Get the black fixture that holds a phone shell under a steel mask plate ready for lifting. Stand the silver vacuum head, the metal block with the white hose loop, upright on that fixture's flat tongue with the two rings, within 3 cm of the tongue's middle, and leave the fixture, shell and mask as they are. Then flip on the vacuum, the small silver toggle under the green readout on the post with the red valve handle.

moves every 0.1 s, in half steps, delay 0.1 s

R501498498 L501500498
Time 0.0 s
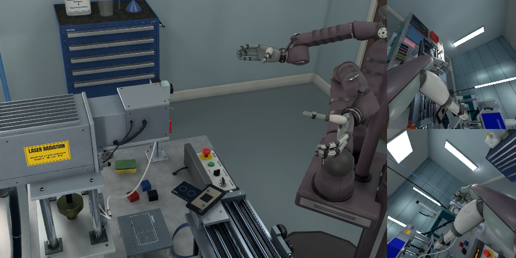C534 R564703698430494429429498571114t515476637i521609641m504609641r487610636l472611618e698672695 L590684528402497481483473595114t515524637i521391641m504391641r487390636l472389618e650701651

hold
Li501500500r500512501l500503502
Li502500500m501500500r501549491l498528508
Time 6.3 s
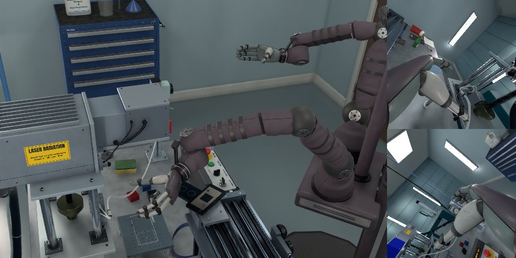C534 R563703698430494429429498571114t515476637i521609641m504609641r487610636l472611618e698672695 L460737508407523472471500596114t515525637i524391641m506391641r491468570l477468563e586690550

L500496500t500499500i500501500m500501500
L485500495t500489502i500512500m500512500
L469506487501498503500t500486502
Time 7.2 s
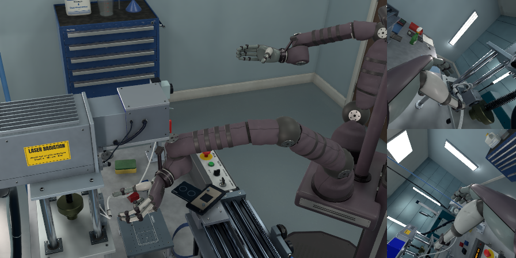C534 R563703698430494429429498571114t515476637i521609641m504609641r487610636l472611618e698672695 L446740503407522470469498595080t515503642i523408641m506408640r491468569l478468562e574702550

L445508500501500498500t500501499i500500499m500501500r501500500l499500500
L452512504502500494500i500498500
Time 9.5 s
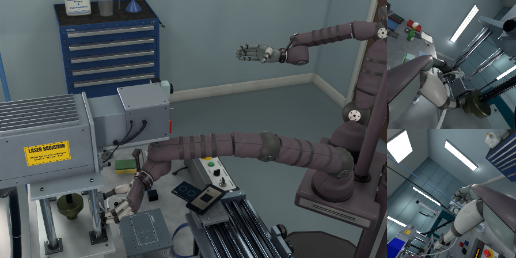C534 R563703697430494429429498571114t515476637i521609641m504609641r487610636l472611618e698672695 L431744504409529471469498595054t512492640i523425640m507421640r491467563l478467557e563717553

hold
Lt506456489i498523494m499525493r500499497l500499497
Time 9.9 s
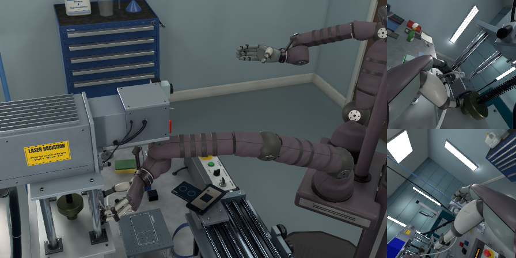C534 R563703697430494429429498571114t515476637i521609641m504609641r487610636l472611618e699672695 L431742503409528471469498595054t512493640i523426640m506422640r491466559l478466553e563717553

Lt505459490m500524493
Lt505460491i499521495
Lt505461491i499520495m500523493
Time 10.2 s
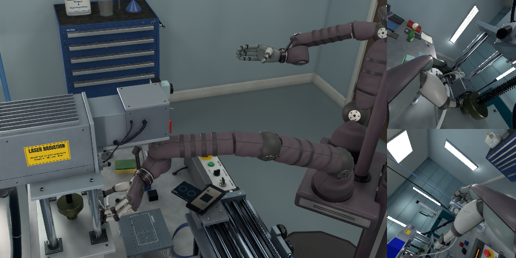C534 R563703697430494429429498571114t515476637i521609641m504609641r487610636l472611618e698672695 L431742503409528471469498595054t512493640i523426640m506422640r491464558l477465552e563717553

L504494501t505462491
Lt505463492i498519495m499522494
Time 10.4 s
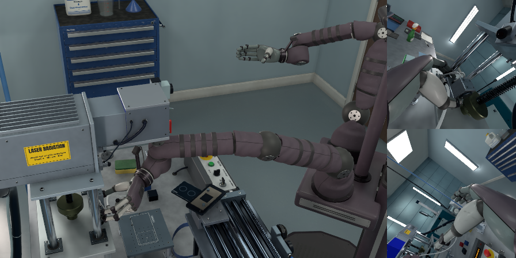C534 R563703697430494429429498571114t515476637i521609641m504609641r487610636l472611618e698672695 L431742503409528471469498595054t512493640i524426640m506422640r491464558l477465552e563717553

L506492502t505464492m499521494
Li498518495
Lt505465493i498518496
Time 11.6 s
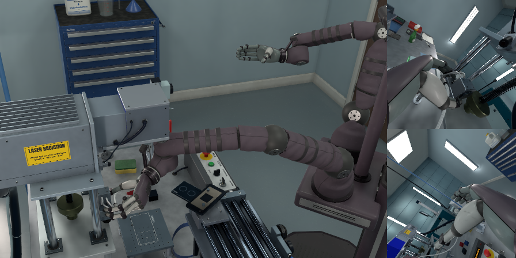C534 R563703697430494429429498571114t515476637i521609641m504609641r487610636l472611618e698672695 L438741506409528471469498595054t512493640i523426641m506422640r491464558l477465552e569708552

L601490537
L604488541
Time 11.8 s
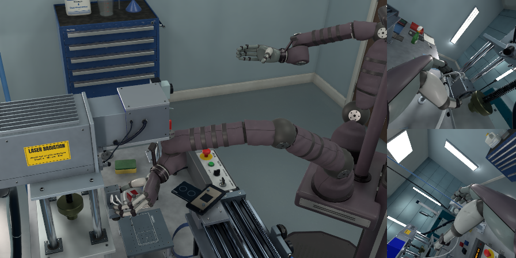C534 R563703697430494429429498571114t515476637i521609641m504609641r487610636l472611618e698672695 L445741509408528471469498595054t512494640i523427641m506423641r491464558l477465552e574701551

L610482549501496498500
L614476555501494498500
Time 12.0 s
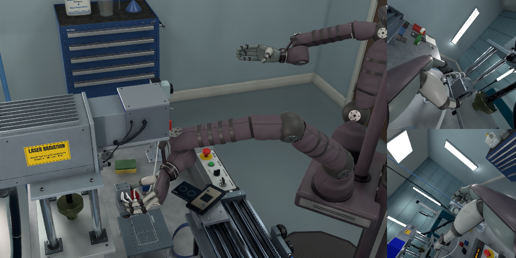C534 R563703697430494429429498570114t515476637i521609641m504609641r487610636l472611618e698672695 L453741511408528471469498595054t512494640i524427641m506423641r491464558l477465552e580695551

L616472562503490499500
L617472564503490499500
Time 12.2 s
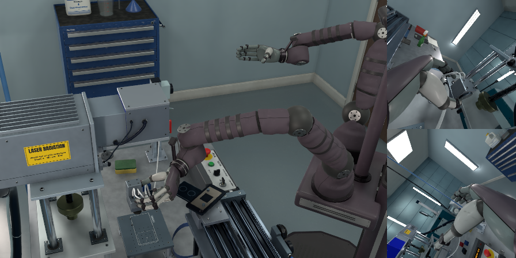C534 R563703697430494429429498570114t515476637i521609641m504609641r487610636l472611618e698672695 L462739515409528470468498595054t512494640i524427641m506423641r491464558l477465552e586689552

L613476565503490499500
L610480562503490499500
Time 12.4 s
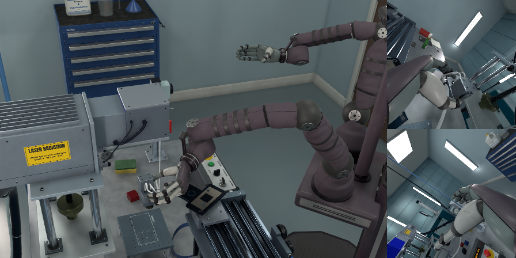C534 R563703697430494429429498570114t515476637i521609641m504609641r487610636l472611618e698672695 L471737520410529468466498594054t512494640i524427641m506423641r491464558l477465552e592685553

L602484559503490499500
L599488556503490499500
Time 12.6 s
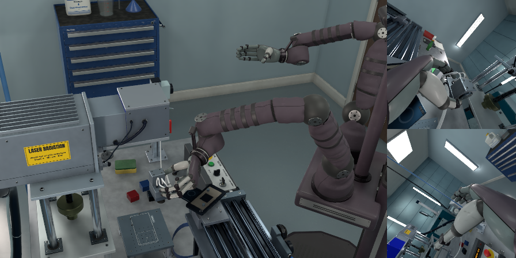C534 R563703698430494429429498570114t515476637i521609641m504609641r487610636l472611618e698672695 L479736524411529466463497593054t512494640i524427641m506423641r491464558l477465552e597681554

L594492552501490498500
L589494550501492498500
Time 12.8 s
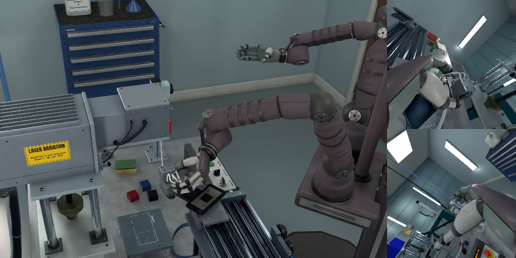C534 R563703698430494429429498571114t515476637i521609641m504609641r487610636l472611618e698672695 L487735528412530464461497592054t512494640i524427641m506423641r491464558l477465552e602678555

L574496543501492498500
L560494536
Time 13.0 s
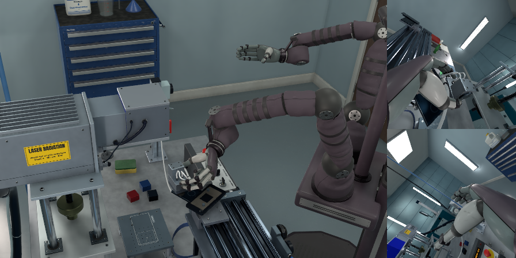C534 R563703698430494429429498571114t515476637i521609641m504609641r487610636l472611618e698672695 L494735532413530462459497591054t512494640i524427641m506423641r491464558l477465552e606676556

L539496522
hold
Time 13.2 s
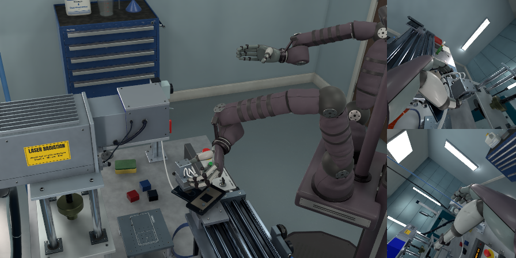C534 R563703698430494429429498571114t515476637i521609641m504609641r487610636l472611618e698672695 L499735535413530460457497590054t511494640i524427641m506423641r491464558l477465552e609675556

hold
hold
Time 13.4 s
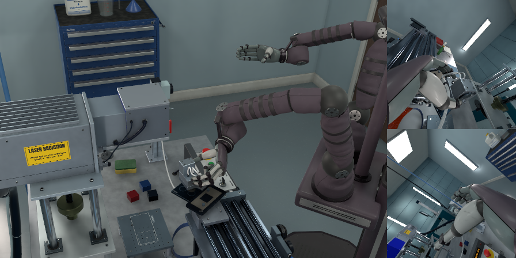C534 R563703698430494429429498571114t515476637i521609641m504609641r487610636l472611618e698672695 L501735536414531460457497590054t511494640i524427641m506423641r491464558l477465552e610674557

hold
hold
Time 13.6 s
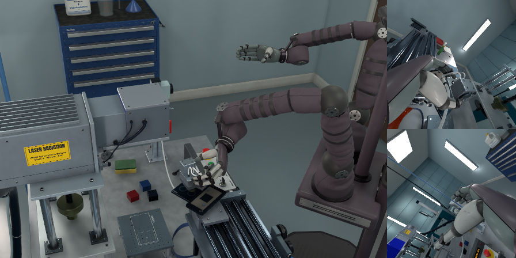C534 R563703698430494429429498571114t515476637i521609641m504609641r487610636l472611618e698672695 L501735536414531460457497590054t512494640i524427641m506423641r491464558l477465552e610674557

hold
hold
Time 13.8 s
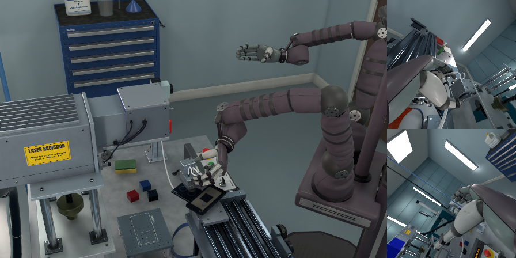C534 R563703698430494429429498571114t515476637i521609641m504609641r487610636l472611618e698672695 L501735536414531460457497590054t512494640i524427641m506423641r491464558l477465552e610674557

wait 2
L506506500
L509516499502498501500
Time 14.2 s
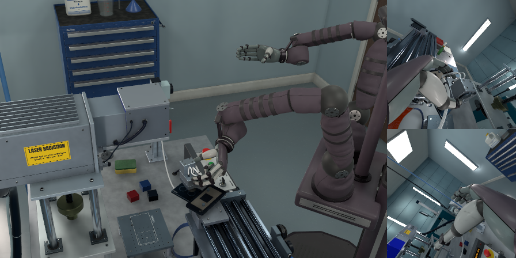C534 R563703698430494429429498571114t515476637i521609641m504609641r487610636l472611618e698672695 L501735536414531460457497590054t512494640i524427641m506423641r491464558l477465552e610674557

L511522500
L511524500
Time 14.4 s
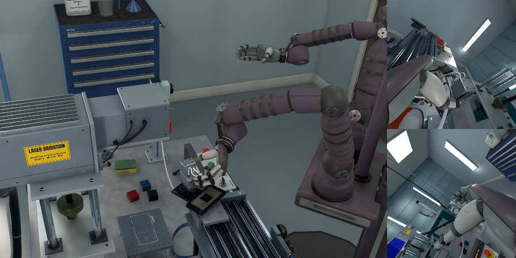C534 R563703698430494429429498571114t515476637i521609641m504609641r487610636l472611618e698672695 L502736536414531460457497590054t512494640i524427641m506423641r491464558l477465552e609675557

L508522501
L506518500
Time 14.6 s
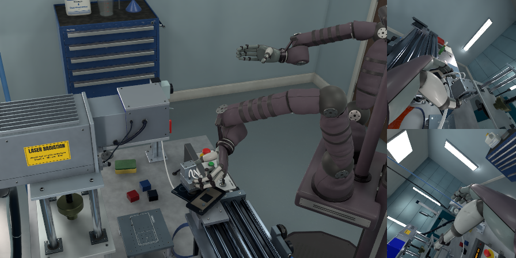C534 R563703698430494429429498571114t515476637i521609641m504609641r487610636l472611618e698672695 L502738536414531459456496590054t512494640i524427641m506423641r491464558l477465552e609675556

L504512499
hold
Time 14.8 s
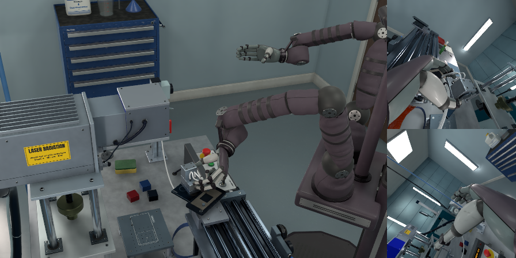C534 R563703698430494429429498571114t515476637i521609641m504609641r487610636l472611618e698672695 L503740536414531459456496590054t511494640i524427641m506423641r491464558l477465552e608675556

hold
hold
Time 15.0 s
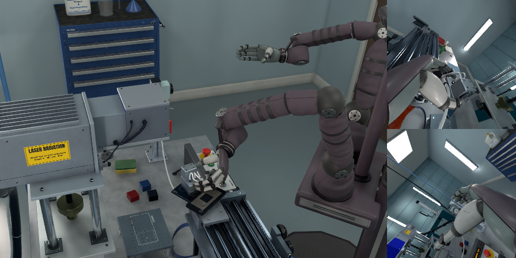C534 R563703698430494429429498571114t515476637i521609641m504609641r487610636l472611618e698672695 L503741536414531459456496590054t512494640i524427641m506423641r491464558l477465552e607675556

R492510499503500499500t500505502i500494500m500494500r500494500l501496502 Lt504466494m499519495
R478524497503500497500t500511502i500488500m500488500r500488500l501490502 L502500501500500500500t503479499i499505499m499508498r500501503l501501502
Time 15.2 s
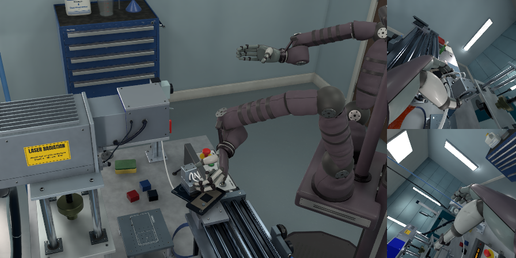C534 R563703698430494429429498571114t515476637i521609641m504609641r487610636l472611618e698672695 L503741536414531459456496590054t513494640i524427641m507423641r491464558l477465552e607675556

R453546494506500494500t500511502i500488500m500488500r500488500l500490502 Lt502506503i499484502m500488501r500502506l501502505
R432564493508502490500t500513500i500488500m500488500r500488500l500488500 L504498501t502522500i501471500m500475500r500505509l500501508
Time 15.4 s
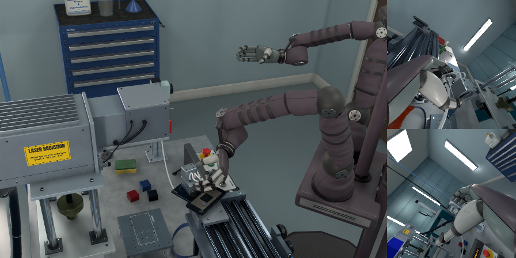C534 R561705697430496429429498571101t515484640i521600641m504601641r488601636l473603621e697672696 L503741536414531459456496590055t513494640i524427641m506422641r491465559l477466553e607675556

R416578492510502489500t500512500i500488500m500488500r500488500l500488500 L513492506t502524498i500469499m500473499r500503509l500501507
R408588491511502487500t500511500i500488500m500488500r500488500l500488500 L523482512t501522495i500482498m500483499l500501503
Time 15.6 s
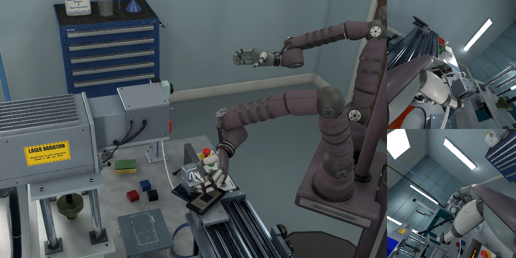C534 R556710697429499429429498571087t515491640i521593641m504594641r488594636l473596621e692672698 L503741537414531459456496590088t514508642i524405642m507405641r491468565l477467558e607675556

R404592490513502486500t500511500i500488500m500488500r500488500l500488500 L541474521t500509497i499495499m500495499r500499503l500501503
R401594491513502486500t500511500i500488500m500488500r500488500l500488500 L557466531t500503499l500501503
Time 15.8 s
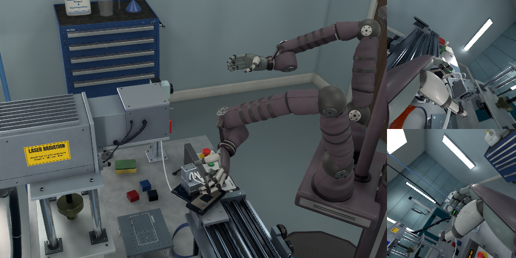C534 R548718697429504429429498571072t515498640i521585641m504585641r488586636l473588621e683672702 L504740538414531459456496590111t515520639i524394640m506395640r491468569l477467560e608675557

R401594491513502486500t500511500i500488500m500488500r500488500l500488500 L576466537m500501500r500500501
R401596491513504486500t500508500i500488500m500488500r500488500l500488500 L589470544
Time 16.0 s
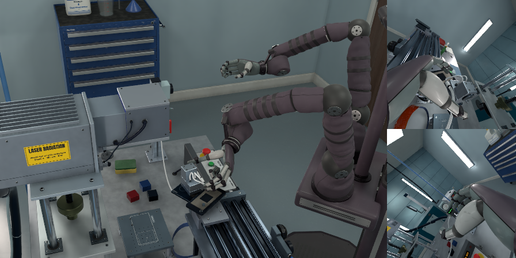C534 R540725696429509430429498571057t515506640i521577641m504578641r488578636l473579621e675674705 L509737540414531459456496590111t515521638i524395640m506395640r491468570l477468563e612674557

R400596490513504486500t500505500i500488500m500488500r500488500l500488500 L598472547
R400596490513504486500t500505500i500488500m500488500r500488500l500489500 L604474549
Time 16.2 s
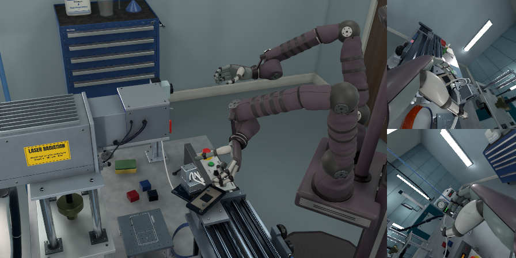C534 R533733695429514431430499571043t515511640i521569641m504570641r488570636l473572621e666676708 L516735543414531459456496590110t515521639i524395640m506396640r491468570l477468563e618672557

R400596490513502486500t500506500i500495500m500495500r500495500l500495500 L604474549
R400596490513502486500t500507500i500496500m500496500r500496500l500497500 L600476548
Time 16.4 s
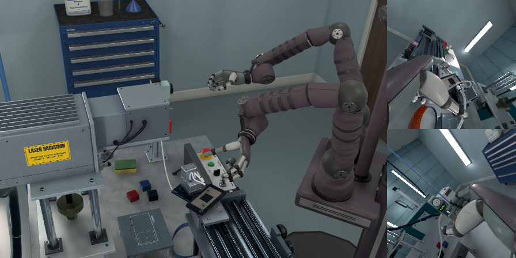C534 R524741695430519432430499571033t515514640i521562641m504562641r487562636l473565621e657680710 L524733547414531459456496590110t515521639i524395640m506396640r491468570l477468563e624671557

R400596490513502486500i500499500m500499500 L584480538e566494506
R400594490512504485500t501509498i500493498m500495499 L564484529
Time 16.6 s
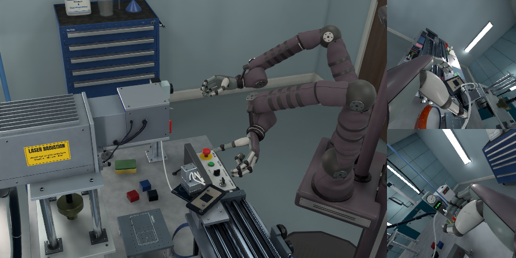C534 R517749694431524432430499571028t515518640i521561641m504561641r487561636l473564621e648684711 L531731551414531459456496590110t515521639i524395640m506396640r491468570l477468563e630670557

R403590492512504485500t500505500i500499500m500499500 L539490516
R412584491511504487500t500511498i500495498m500497499
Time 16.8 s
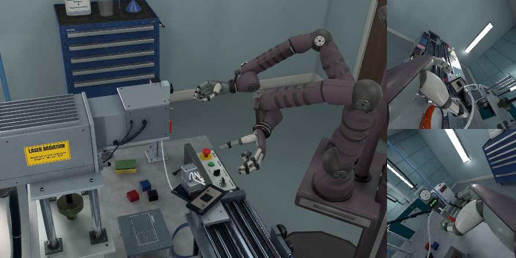C534 R509757693431529433430500572020t516523639i521557640m504559640r488560636l473563621e639688711 L536730553414531459456496590110t515521639i524395640m506396640r491468570l477468563e635669558

R428568494510504489500t501521495i499491497m500495498 L509498503
R447550494t500499500i500502500m500501500
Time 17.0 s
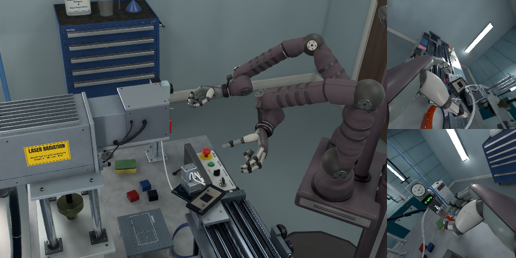C534 R502764693432534435431500572013t515528638i521556639m504558640r488560636l473563621e632693710 L537730554414531459456496590110t515521639i524395640m506396640r491468570l477468563e637669558

R469528498506502496500i500506502
hold
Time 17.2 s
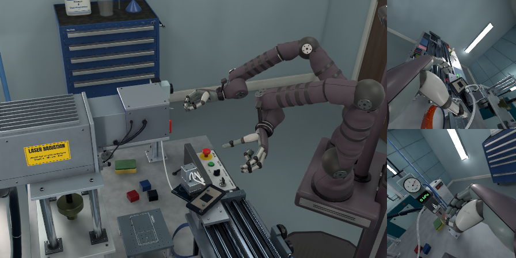C534 R497768692433536436431500573008t516533638i521555639m504557640r488560636l473563621e627697709 L537730554414531459456496590110t515521639i524395640m506396640r491468570l477468563e637669558

R496502501
hold
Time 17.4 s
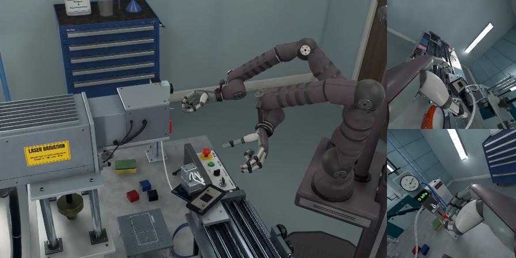C534 R496769692433538436431500573019t515525639i521559640m504559640r488560636l473563621e625698709 L538730554414531459456496590110t515521639i524395640m506396640r491468570l477468563e637669558

hold
hold
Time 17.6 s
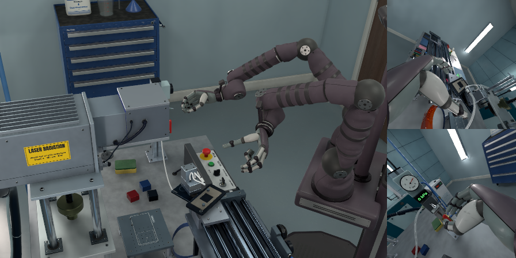C534 R496769692433538436431500573019t515525639i521559640m504559640r488560636l473563621e625698709 L538730554414531459456496590110t515521639i524395640m506396640r491468570l477468563e637669558

hold
hold
R504496499
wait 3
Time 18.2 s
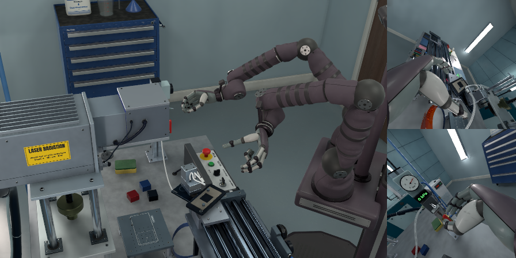C534 R496769692433538437431500573019t515525639i521559640m504559640r488560636l473563621e625698708 L538730554414531459456496590110t515521639i524395640m506396640r491468570l477468563e637669558

hold
R489502490
R474508478
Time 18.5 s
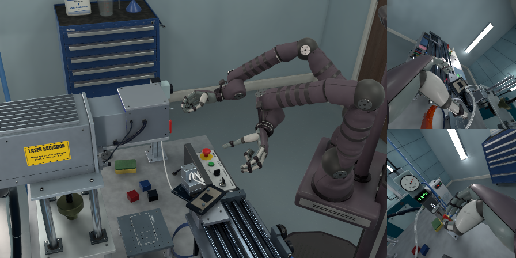C534 R496769692433538437431500573019t515525639i521559640m504559640r488560636l473563621e625698708 L538730554414531459456496590110t515521639i524395640m506396640r491468570l477468563e637669558

R453512465
R442514459
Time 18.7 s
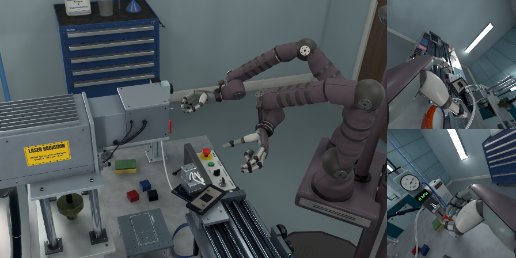C534 R494770690433538436431500573019t515525639i521559640m504559640r488560636l473563621e622700707 L538730554414531459456496590110t515521639i524395640m506396640r491468570l477468563e637669558

R442510461
R448502467
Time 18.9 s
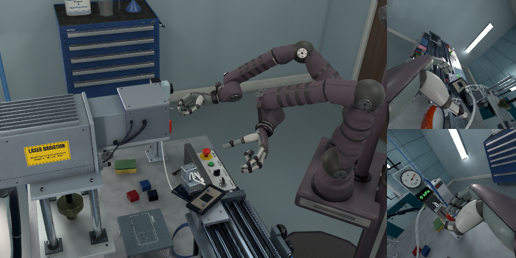C534 R490771688433538436431500573019t515525639i521559640m504559640r488560636l473563621e620701706 L538730554414531459456496590110t515521639i524395640m506396640r491468570l477468563e637669558

R465488479
R481476489
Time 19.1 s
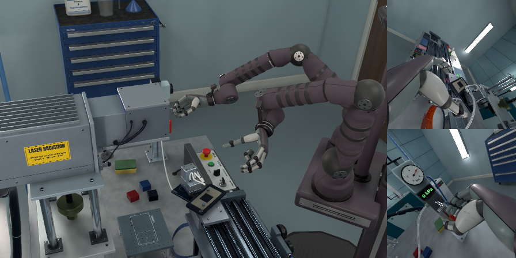C534 R485772685433538436431500573019t515525639i521559640m504559640r488560636l473563621e616705704 L537730554414531459456496590110t515521639i524395640m506396640r491468570l477468563e637669558

R498468499
R513468506
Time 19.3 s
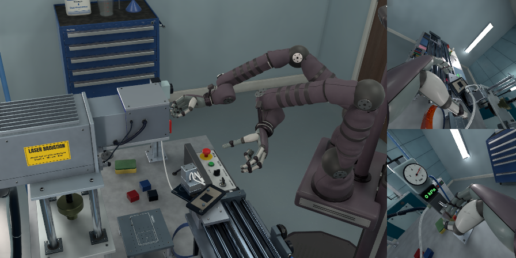C534 R483770684433538436431500573019t515525639i521559640m504559640r488560636l473563621e616705704 L537730554414531459456496590110t515521639i524395640m506396640r491468570l477468563e637669558

R539476522e531476519
R563484537e546466527
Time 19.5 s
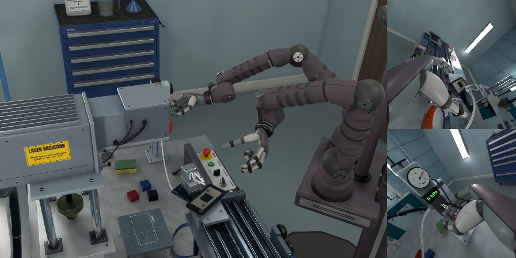C534 R484768684433538437431500573019t515525639i521559641m504559640r488560636l473563621e617704704 L538730554414531459456496590110t515521639i524395640m506396640r491468570l477468563e637669558

R590486552e562456534
R606484560
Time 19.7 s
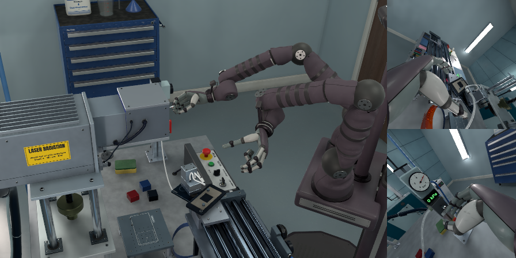C534 R487767686432538437432500573020t515525639i521560641m504559640r488560636l473563621e620701706 L537730554414531459456496590110t515521639i524395640m506396640r491468570l477468563e637669558

R614480563
R612480562
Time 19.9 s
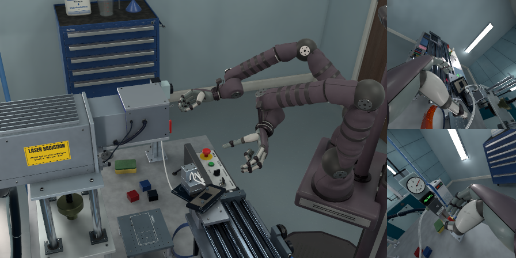C534 R495766691432538437432500573019t515525639i521559641m504559640r488560636l473563621e625697708 L538730554414531459456496590110t515521639i524395640m506396640r491468570l477468563e637669558

R596484553
R575488541
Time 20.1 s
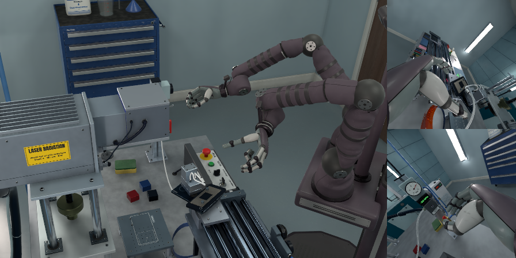C534 R503764696432538437432500573019t515525639i521559641m504559640r488560636l473563621e632693710 L538730554414531459456496590110t515521639i524395640m506396640r491468570l477468563e637669558

R546492525
hold
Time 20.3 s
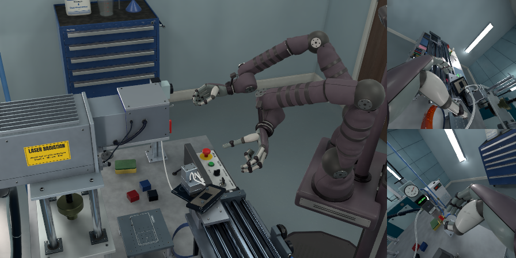C534 R510763700432538437432500573019t515525639i521559641m504559640r488560636l473563621e637690712 L538730554414531459456496590110t515521639i524395640m506396640r491468570l477468563e637669558

hold
hold
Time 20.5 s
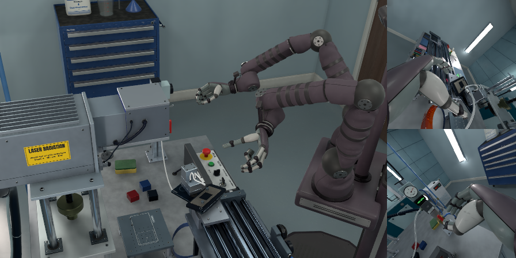C534 R512762701432538437432500573019t515525639i521559641m504559640r488560636l473563621e639689713 L538730554414531459456496590110t515521639i524395640m506396640r491468570l477468563e637669558

hold
R487494494500502500500 L503498499
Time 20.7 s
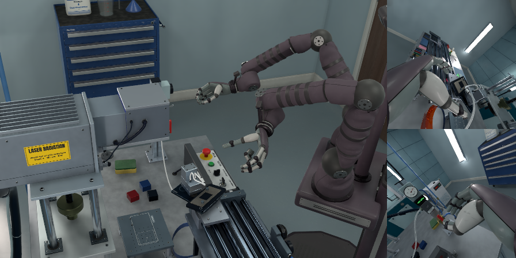C534 R513762701433538437431500573019t515525639i521559641m504559640r488560636l473563621e639689713 L538730554414531459456496590110t515521639i524395640m506396640r491468570l477468563e637669558

R466490488500506500500
R438484478500510500500
